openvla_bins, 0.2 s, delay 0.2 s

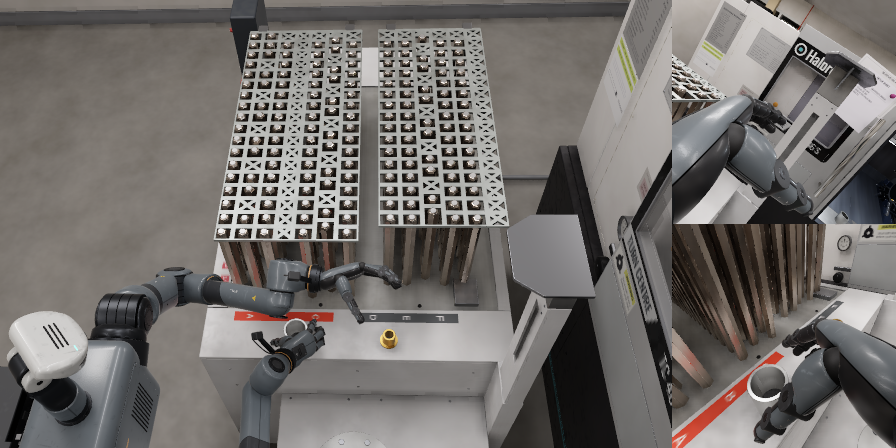R -109 294 1729, -23 -4 97, 92 -33 20, 96, tips 17 -13 122, 29 106 123, 6 107 125, -18 107 121. L 91 166 1427, 71 66 -26, -71 68 -20, 96, tips 17 10 123, 29 -103 124, 6 -104 125, -18 -104 121. Camera 1944, -5 -58 -81

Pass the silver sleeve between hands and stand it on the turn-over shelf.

129 128 141 128 128 128 255 128 128 128 128 128 128 128 128 128 128 127 128 128 128 128 128 128 128 255 128 128 128 128 128 128 128 128 128 128 128 128
